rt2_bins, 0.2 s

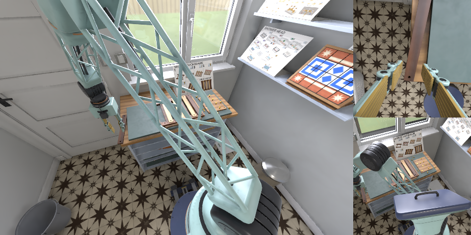R 657 420 89, -1 0 -100, -9 -100 0, 53. Camera 56 186 748, 64 -21 -74, -32 -95 0

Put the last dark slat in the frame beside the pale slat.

0 153 124 134 128 128 120 190
